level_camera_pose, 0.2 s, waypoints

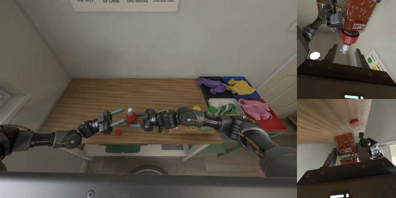R -82 562 286, -88 44 19, -21 0 -98, 58. L -136 496 279, 93 -31 22, -23 0 97, 54. Base. Camera 680, 0 79 62, 100 0 0
R479641322412544519479500402058 L466624320593469522477500597054 B500500500

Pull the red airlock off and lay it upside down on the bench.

R479640321412544519479500402045 L467624320591465521477500597054
